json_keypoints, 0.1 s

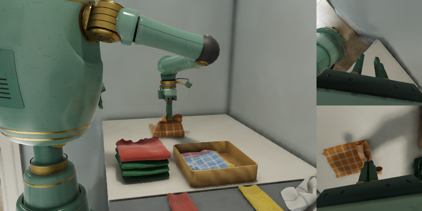R 400 -279 891, -6 -7 -100, -81 -58 9, 3. L 374 88 887, 31 0 -95, 91 -30 29, 30. Base. Camera -654 -786 1222, 86 46 -24, 47 -88 1
{"right": {"points": [407.3, -270.7, 1010.3, 409.3, -272.7, 889.8, 390.8, -286.1, 891.9]}, "left": {"points": [337.9, 87.5, 1001.3, 397.1, 80.6, 894.2, 351.8, 95.4, 879.8]}, "base": [0.0, 0.0, 0.000]}

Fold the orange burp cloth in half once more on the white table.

{"right": {"points": [432.2, -253.8, 1009.9, 428.6, -259.7, 889.5, 409.0, -273.8, 893.2]}, "left": {"points": [337.7, 87.6, 1001.4, 396.9, 80.6, 894.3, 351.6, 95.4, 879.9]}}
